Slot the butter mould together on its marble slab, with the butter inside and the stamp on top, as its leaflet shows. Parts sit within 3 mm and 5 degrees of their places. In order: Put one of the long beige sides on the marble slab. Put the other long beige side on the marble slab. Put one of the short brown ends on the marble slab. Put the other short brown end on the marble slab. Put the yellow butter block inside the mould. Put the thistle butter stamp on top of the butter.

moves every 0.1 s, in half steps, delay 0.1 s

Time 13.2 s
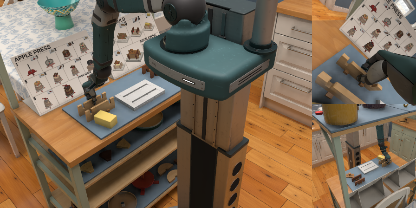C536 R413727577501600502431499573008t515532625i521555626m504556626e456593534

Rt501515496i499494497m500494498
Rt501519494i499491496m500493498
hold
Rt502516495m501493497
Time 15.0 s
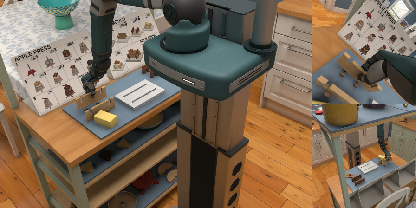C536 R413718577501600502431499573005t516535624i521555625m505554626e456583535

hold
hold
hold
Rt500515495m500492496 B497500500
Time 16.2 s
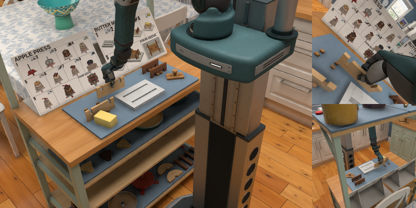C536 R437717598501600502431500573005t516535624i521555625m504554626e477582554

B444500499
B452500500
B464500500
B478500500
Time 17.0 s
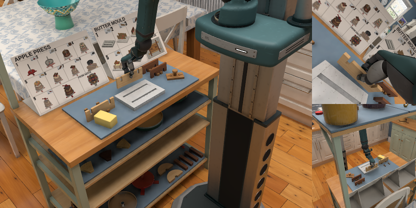C536 R456717616501600502431500573005t516535624i521555625m504554626e499582574

hold
hold
hold
hold
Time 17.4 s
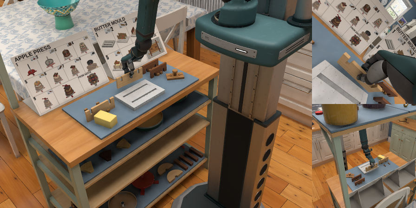C536 R456717616501600502431500573005t516535624i521555625m504554626e499582574

hold
hold
R504500495
R506500488499498498500
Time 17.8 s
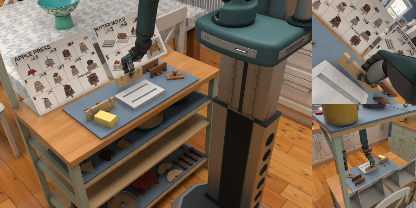C536 R456717616501600502431499573005t516535624i521555625m504554626e499582574

R512500482501496497500
R515502475501496497500
R518504470499496496500
R518506470499494496500
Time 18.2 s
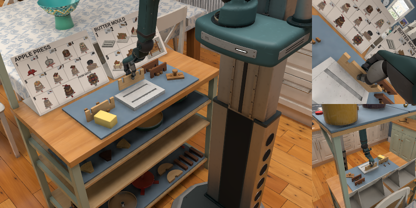C536 R459717612503600502430501571005t516535624i521555625m504554626e498580574

R518510473
R515512475501496497500
R509512484
R506512491499498498500
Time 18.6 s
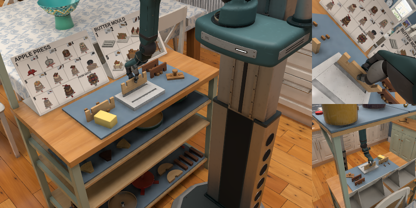C536 R462719607505600502427502569005t516535624i521555625m504554626e498580573

hold
hold
hold
R498500501
hold
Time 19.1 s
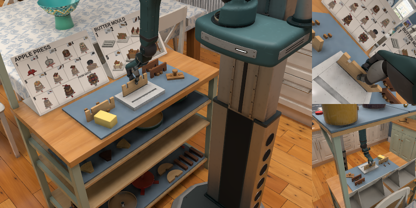C536 R463721606506600502427503568005t516535624i521555625m504554626e497581573

R497502499
hold
R498502501
R498502501501500502500
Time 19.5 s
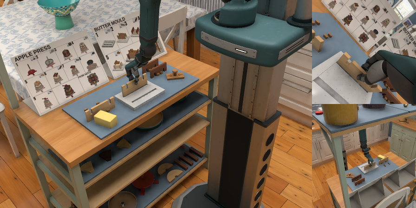C536 R462721606506600502427503568005t516535624i521555625m504554626e497582573

R500502500
R500502500
R500504500
R500504500t499515495m500491495
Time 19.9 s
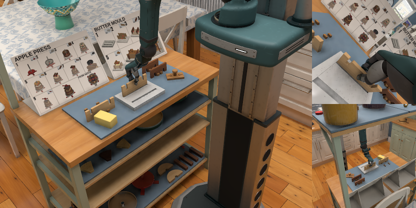C536 R462722606505600502427502568005t516535624i521555625m504554626e497583573

R502504499
R502504499
R502506499
R500508500
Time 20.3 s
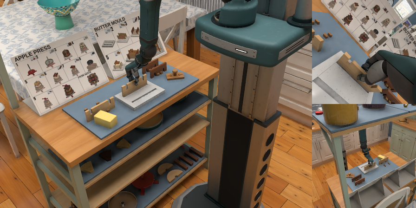C536 R462722606505600502427502568004t515534624i521554625m503553625e497583573

R502510499
R502510499
R502512499
R500512500
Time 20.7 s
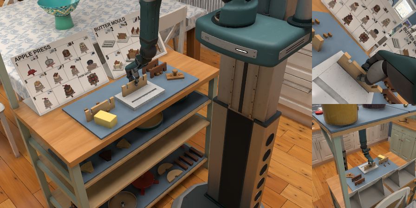C536 R462723606505600502427502568004t515533625i521554625m503553624e497584573

R500512500i500493497m501494497
hold
hold
hold
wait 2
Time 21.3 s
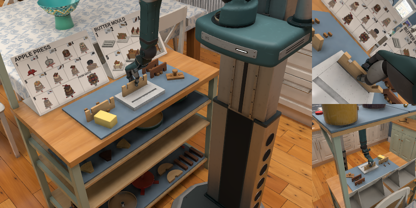C536 R462723606505600502427502568004t515533625i521553625m503552624e497584573

R502506499
R502502499
R500500500
R500498500
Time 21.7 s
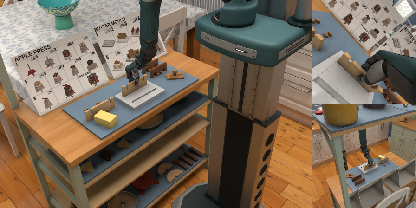C536 R462723606505600502427502568005t515533625i521553625m503552624e497584573

R502496499
R500494500
Rt501518494m501495498
R500498500
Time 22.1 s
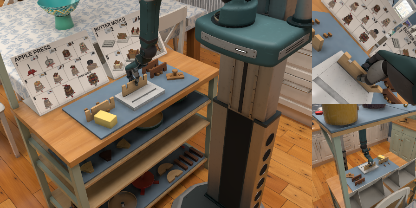C536 R462722606505600502427502568005t515533625i521553625m503552624e497583573

hold
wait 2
R501500502
R501502502
R503504501
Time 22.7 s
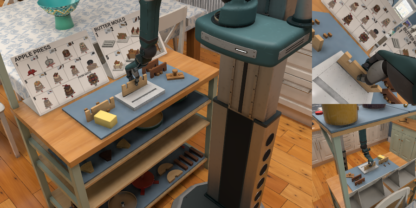C536 R462722606505600502427502568005t515533625i522554625m504553625e497583573

hold
R500502500
R500502500
R500502500
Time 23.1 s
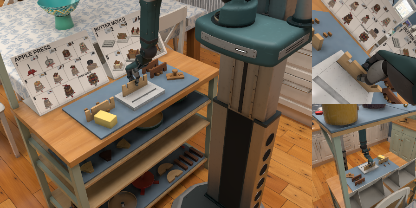C536 R463723606505600502427502569005t515534625i522554625m504553625e498584573

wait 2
R500500500
hold
R501502502
R501504502500500500500
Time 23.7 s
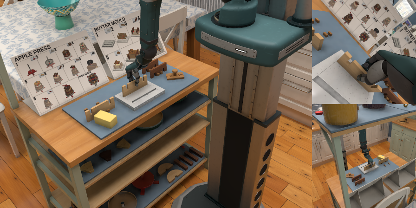C536 R463723606505600502427502569005t515534625i522554625m504553625e498584573

hold
R500502500
R500504500
hold
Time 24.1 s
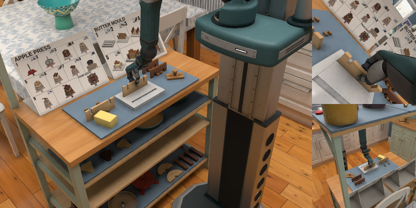C536 R463724607505600502427502569005t515534625i522554625m504553625e498585573

R501504497
hold
R499502498
hold
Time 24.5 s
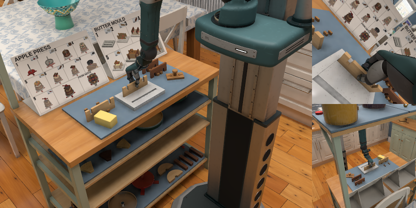C536 R463725606505600502427502569005t515534625i522554625m504553625e498586573

hold
Rt501513496i499494498m501495498
Rt500504499i500498499m500498499
Rt500499500i500501500m500501500
Rt500497500i500503500m500503500
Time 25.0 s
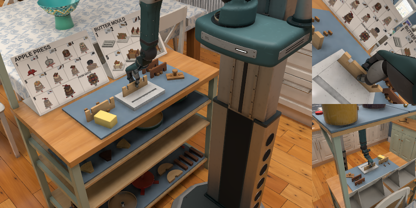C536 R463725606505600502427502568006t515533625i522554625m504553625e498586573

Rt500495500i500505500m500505500
Rt500486499i500516500m500518500
Rt500491499m500516500
Rm500510500
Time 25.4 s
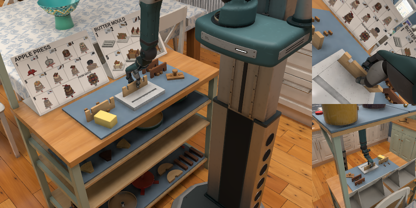C536 R463725606505600502427502568027t515523624i522565625m504565625e498586573

Rt500501500
hold
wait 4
R502498499
R502494499
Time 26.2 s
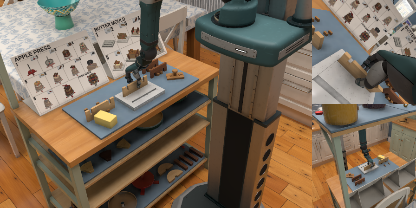C536 R463725606505600502427502569034t515522624i522571625m504571625e498586573

R500488500
R500478500
R500470500
R502464499
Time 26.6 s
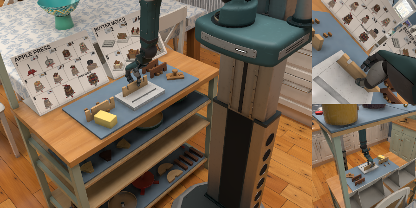C536 R463722606505600502427502569034t515522624i522571625m504571625e498583573

R502464496499502503500
R505468494498506504500
R509474492497510507500
R508484494497510507500
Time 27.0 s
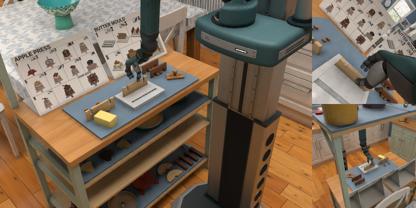C536 R463715605503600501429501571034t515522624i522571625m504571625e498576573

R507496495498508504500
R502500499
hold
R500500500500500500500
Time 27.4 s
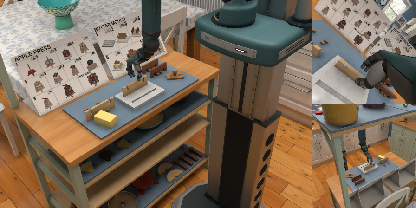C536 R464713604500600500432500574034t515522624i522571625m504571625e498574573

hold
B501500500
B507500500
B520500501
B534500502
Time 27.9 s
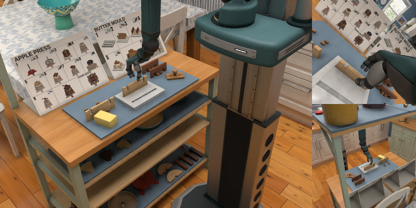C536 R463713604500600500432500574034t515522624i522571625m504571625e497574573

B547500503
B556500503
B561500503
B562500504
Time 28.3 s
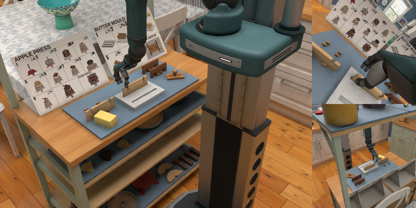C536 R447713589500600500432500573034t515522624i522571625m504571625e483574560

B561500504
B555500503
B546500503
B533500502
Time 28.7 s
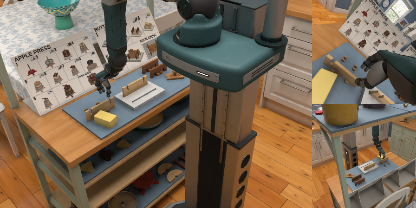C536 R428713571500600500431500573034t515522624i522571625m504571625e465574542

B519500501
hold
hold
hold
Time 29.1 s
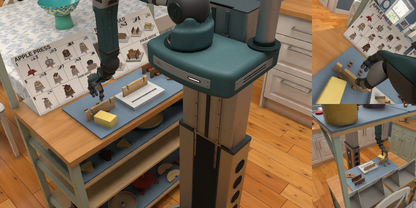C536 R423713566500600500431500572034t515522624i522571625m504571625e457574535

hold
hold
R500504500t500504500i500496500m500496500
R503508501
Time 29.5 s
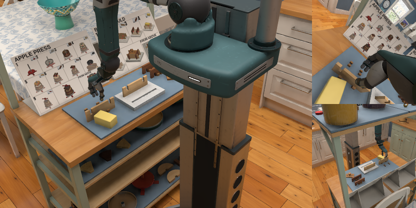C536 R423713566500600500431500572033t515523624i522571625m504571625e458574535

R502516499i500496500
R499522498t500504500i499499500m500499500
R499526498t500499500i500501500m500501500
R500530500t501505499i500497499m500498500
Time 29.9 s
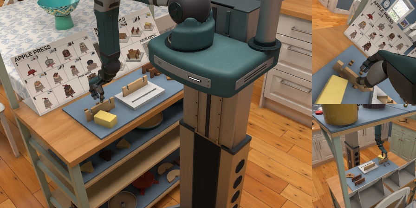C536 R423717566500600500431500572025t515527624i521567625m504567625e458577536

R500532500t500499500i500501500m500501500
R500532500t500505499i500498500m500499500
R500528500t500498501i500501501
R502526499
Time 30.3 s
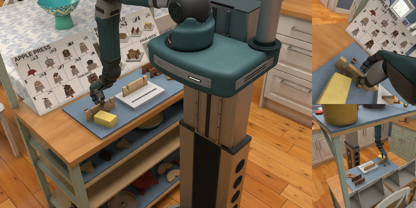C536 R423724566500600500431500572022t515530624i521566625m504567625e458584535

R502518499
R500512500t500499500
hold
hold
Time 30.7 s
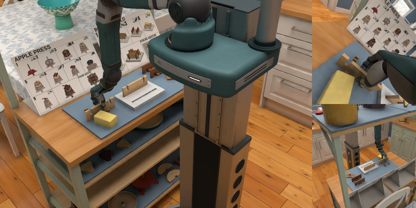C536 R423727566500600500431500572025t515527625i521567626m504566625e458588535

hold
Rt500505500i500494500m500496501
hold
Rt500505500i500494500m500495500
Rt500505500i500494500m500494500
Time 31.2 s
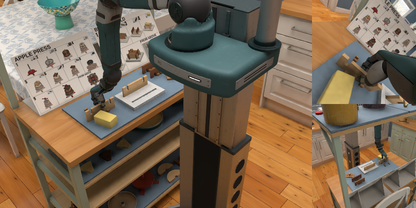C536 R423727566500600500431500572016t515531624i521562626m504563626e458588535

Rt500504500i500494500m500494500
Rt500504500i500493500m500494500
Ri500493500m500494500
Rt500502499i500497499m500499499
